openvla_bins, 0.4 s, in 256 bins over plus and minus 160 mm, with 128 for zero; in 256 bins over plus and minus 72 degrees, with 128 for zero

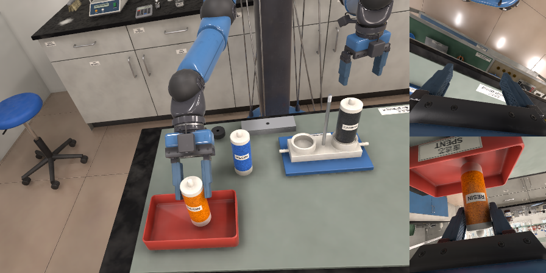R -23 113 594, 7 98 -17, 98 -10 -14, 47. L 443 -175 841, 17 73 67, 96 -28 7, 94. Camera 594, -17 -73 -67

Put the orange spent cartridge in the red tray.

128 131 131 128 128 128 101 128 128 128 128 128 128 255
